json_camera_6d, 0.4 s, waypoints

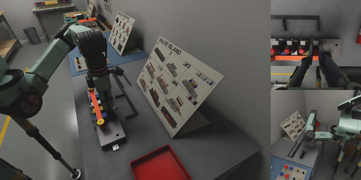R -115 51 556, 6 77 64, 40 57 -72, 15. Base. Camera 517, -6 -77 -64
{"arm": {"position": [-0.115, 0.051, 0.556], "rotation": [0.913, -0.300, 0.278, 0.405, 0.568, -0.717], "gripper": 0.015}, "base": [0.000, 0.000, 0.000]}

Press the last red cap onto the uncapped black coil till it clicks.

{"arm": {"position": [-0.114, 0.063, 0.566], "rotation": [0.912, -0.297, 0.282, 0.406, 0.567, -0.717], "gripper": 0.009}, "base": [0.000, 0.000, 0.000]}
